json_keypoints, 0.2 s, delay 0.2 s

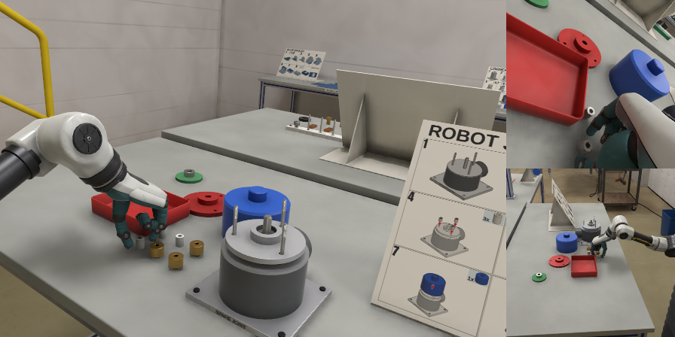R 487 -384 20, 0 0 -100, 97 -26 0, 16, tips 15 25 125, 15 69 126, 6 43 74, -10 40 66, -21 39 60. Base. Camera 79 -900 387, 77 54 -33, 60 -80 8
{"arm": {"points": [487.1, -384.0, 140.1, 469.5, -379.2, 20.1, 504.3, -388.6, 20.1], "thumb": [15.0, 25.1, 124.7], "index": [15.0, 68.9, 125.7], "middle": [6.3, 43.4, 74.0], "ring": [-9.5, 40.5, 65.7], "little": [-21.0, 39.4, 59.6]}, "base": [0.0, 0.0, 0.000]}

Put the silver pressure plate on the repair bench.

{"arm": {"points": [486.4, -383.1, 156.3, 469.0, -378.4, 36.3, 503.5, -387.7, 36.3], "thumb": [15.0, 25.2, 124.7], "index": [14.8, 68.5, 125.7], "middle": [6.2, 43.4, 73.9], "ring": [-9.6, 40.4, 65.0], "little": [-21.3, 40.0, 58.9]}}
